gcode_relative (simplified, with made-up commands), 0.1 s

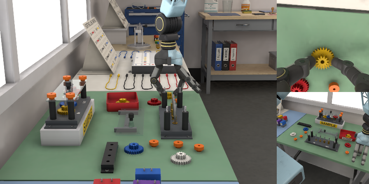R 642 -206 30, -1 0 -100, -96 -29 1, 32, tips 0 -27 176, 30 124 158, 0 28 178, -30 119 162. Base. Camera 284 1317 462, 29 -92 -27, -95 -30 -1

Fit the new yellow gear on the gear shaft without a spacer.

G91 G1 X0.0 Y0.0 Z0.0 A0.0 B0.0 C0.0 S28.5
M100 (thumb) 0.0 1.4 0.0
